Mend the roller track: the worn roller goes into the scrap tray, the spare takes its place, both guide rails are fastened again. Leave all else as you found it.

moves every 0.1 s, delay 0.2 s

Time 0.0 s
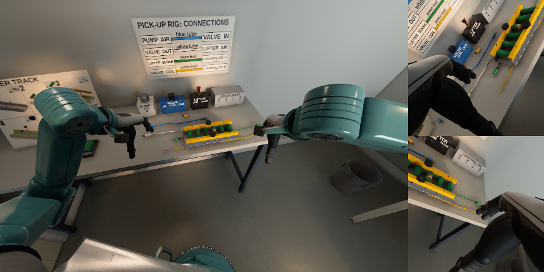C547 R548581316500600500521500598096t515488623i521606624m504606625e612543269 L448587324500600500479500402096t515512623i521394624m504394625e401592276 E512547

hold
E510500
E534500
E563500
E580500
E577500
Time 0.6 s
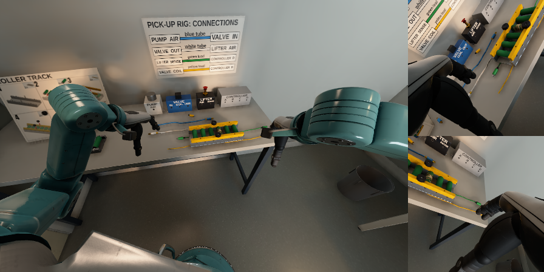C547 R558581309500600500533500595096t515488623i521606624m504606625e616543255 L460587330500600500468500405096t515512623i521394624m504394625e407592288 E519547

E553500
hold
hold
hold
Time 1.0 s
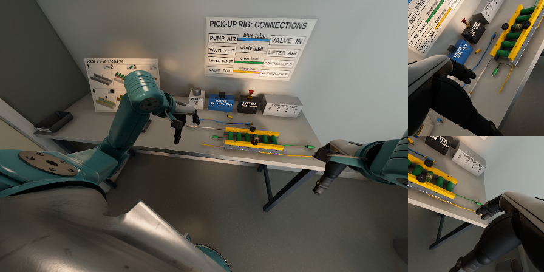C547 R577581291500600500556500583096t515488623i521606624m504606625e619543223 L488587337500600500444500417096t515512623i521394624m504394625e426592310 E534547

hold
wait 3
R500496500e499503500 L500496500e498495500
R500490500e497504500 L500490500e495487500
R499483499e495500499 L499483499e494479499
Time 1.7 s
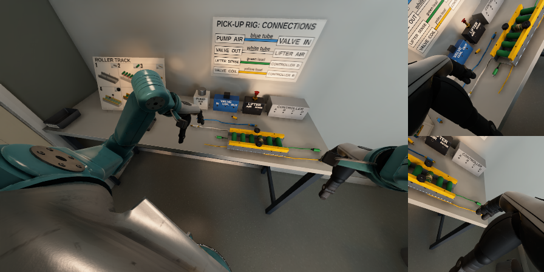C547 R578580290500600500557500582096t515488623i521606624m504606625e619543222 L489587337500600500443500418096t515512623i521394624m504394625e427592312 E535547

R499478499e494494498 L499478499e494474499
R500474499e493490498 L500473500e496471501
R500473500e493488498 L500473500e496471501
R500475500e494487498 L500475500e496473500
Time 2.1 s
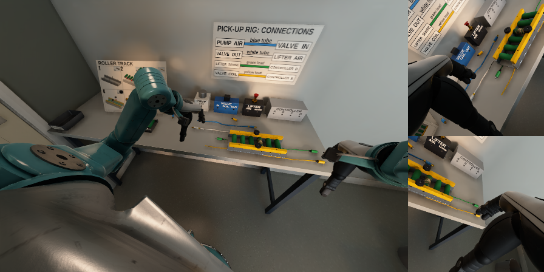C547 R580580292500600500557500582096t515488623i521606624m504606625e618548224 L491586339500600500443500418096t515512623i521394624m504394625e427588314 E535547

R500479500e494487498 L500478500e496475498
R500479500e494487498 L500478500e496475498
R500479500e494486498 L500479500e496476497
R500479500e495486498 L500479500e496476497
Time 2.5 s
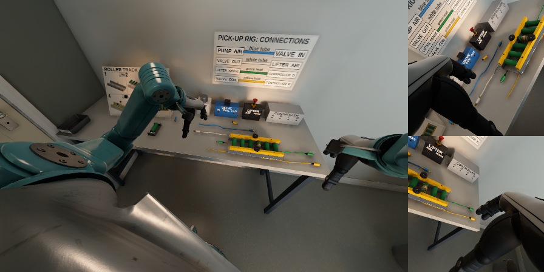C547 R582579295500600500557500582096t515488623i521606624m504606625e617554226 L493585342500600500443500418096t515512623i521394624m504394625e427588317 E535547

R500478501e494486498 L501478500e496475499
R501479501e494487499 L501479500e496475499
R501480500e494489499 L500480501e496476498
R500483500e493492499 L500483500e495478497
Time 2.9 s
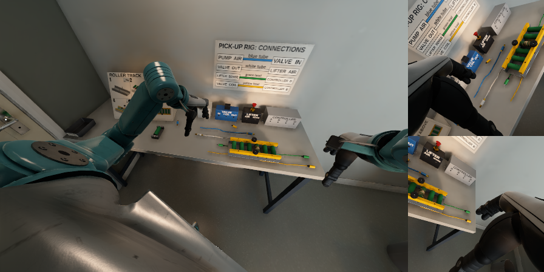C547 R583579298500600500557500582096t515488623i521606624m504606625e616557228 L495586345500600500443500418096t515512623i521394624m504394625e427586319 E535547

R500488500e493495498 L500488500e493480495
Re494502499 Le494488497
hold
R500501501
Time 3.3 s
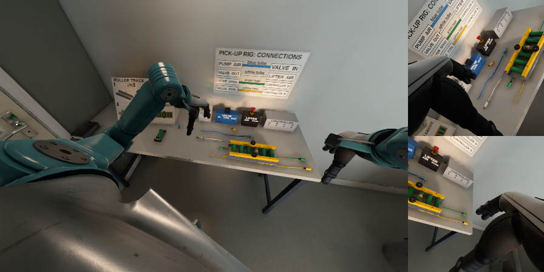C547 R585581299500600500557500582096t515488623i521606624m504606625e615563229 L496588346500600500443500418096t515512623i521394624m504394625e426585319 E535547

hold
hold
hold
B507498495
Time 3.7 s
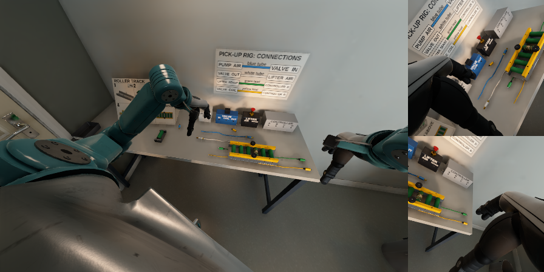C547 R585581299500600500557500582096t515488623i521606624m504606625e614563229 L496588346500600500443500418096t515512623i521394624m504394625e426585319 E535547

B520495485
B534491474
B545487466
B552485461
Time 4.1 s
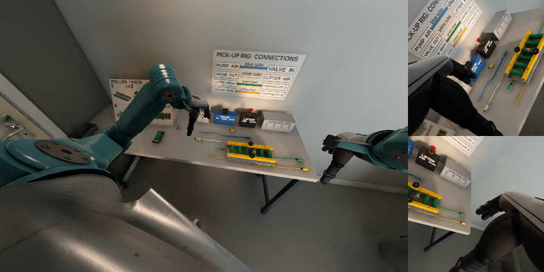C547 R585581299500600500557500582096t515488623i521606624m504606625e617563230 L496587346500600500443500418096t515512623i521394624m504394625e430586322 E535547

B554485459
B552485460
B546487465
L500499499 B536490473
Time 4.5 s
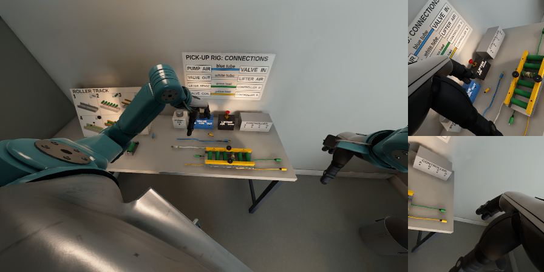C547 R584581299500600500557500582096t515488623i521606624m504606625e617563229 L496588346500600500443500418096t515512623i521394624m504394625e430585322 E535547

B523494483
B509497493
hold
hold
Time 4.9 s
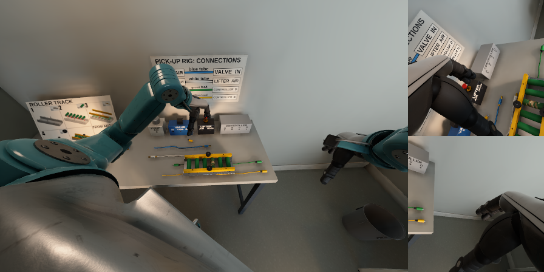C547 R584581299500600500557501582096t515488623i521606624m504606625e614563228 L496588346500600500443500418096t515512623i521394624m504394625e425585318 E535547

hold
hold
hold
hold
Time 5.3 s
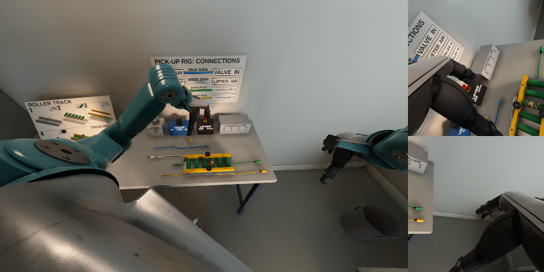C547 R584581299500600500557500582096t515488623i521606624m504606625e614563229 L496588346500600500443500418096t515512623i521394624m504394625e426585319 E535547

hold
hold
hold
hold
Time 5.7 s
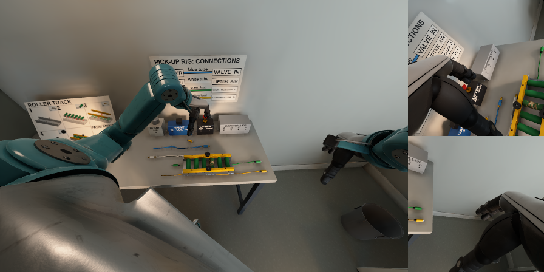C547 R585581299500600500557500582096t515488623i521606624m504606625e614563229 L496588346500600500443500418096t515512623i521394624m504394625e426585319 E535547

Li501500500m501500500
Li502500500
Li502500500m502500500
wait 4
L503508497500501500500t500498501i500506501m500503500e493498498
L506518494500503500500t500492501i500511501m500508500e488497496
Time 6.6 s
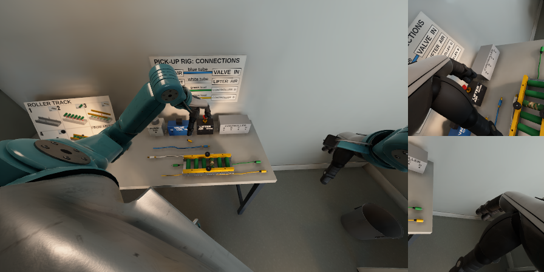C547 R584581299500600500557500582096t515488623i521606624m504606625e614563229 L496588346500600500443500418096t515512623i523394624m506394625e426585319 E535547

L509527491500505500500t500488501i501514500m500512500e488503491
L511534489500507500500t500487501i501512500m500512500e492511486
L513542487500510500500i500512500m500512500
L514549487500512500500i500513500m500512500
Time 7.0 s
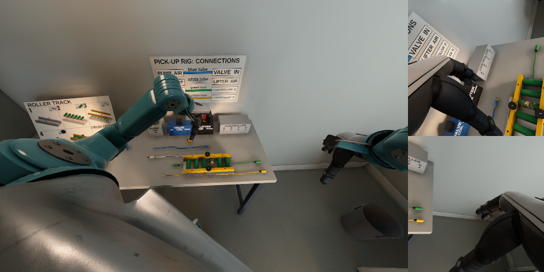C547 R585581299500600500557500582096t515488623i521606624m504606625e614563229 L499598343500600500437500422078t515501626i524410625m506406625e422587315 E535547

L512550489500512500500t500497498i500512500m500512500
L509548491500511499500t500492499i500505500m500512500
L507542493500510499500t500490500i500504500m500505500
L505537495500508500500t500489500m500505500
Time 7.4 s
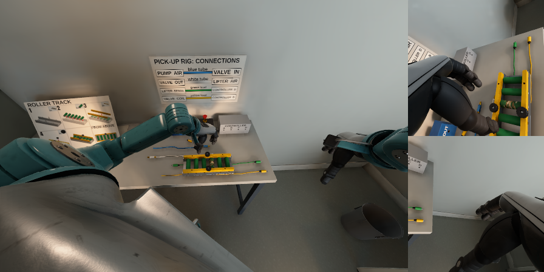C547 R585581299500600500557500582096t515488623i521606624m504606625e614563229 L504617338499600500426499433058t515495625i524424625m506419625e418592307 E535547

L503530497500505500500t500496500i500503500
L502523498500504499500t501482497i499511498m500512497
L501513498t500497500i500501500m500501500
Lt500491499i500502500m500503500
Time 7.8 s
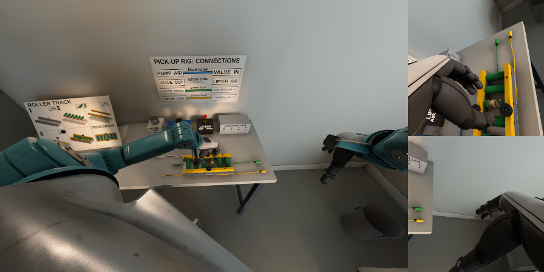C547 R584581299500600500557500582096t515488623i521606624m504606625e614563229 L506632336500600499419499441042t515484624i524427625m506426625e417595303 E535547

L500501500t499504501i500495501m500495501
hold
L500501500500503500500i500497500
L501505500500520501500
